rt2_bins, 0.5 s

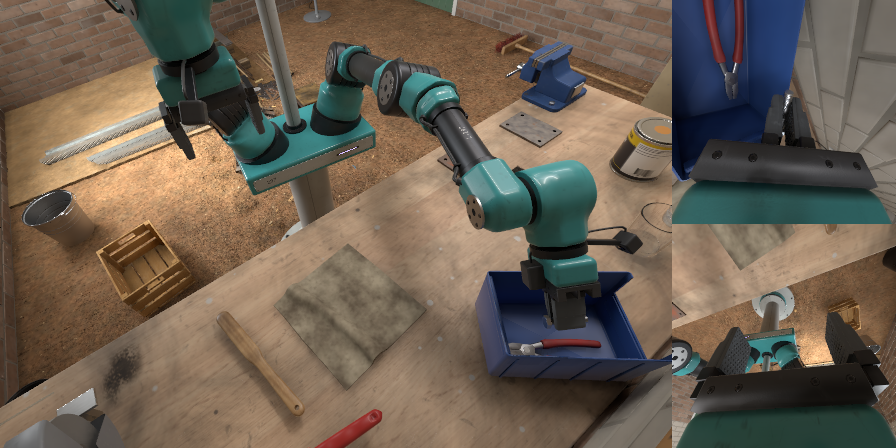R 572 -247 396, 0 0 -100, 0 -100 0, 94. L 964 104 166, 64 -14 -75, 66 -41 64, 8. Camera 1025 -245 680, -60 19 -78, 43 90 -11

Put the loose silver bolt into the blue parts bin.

0 128 128 128 128 128 128 0 130 128 97 128 136 127 255
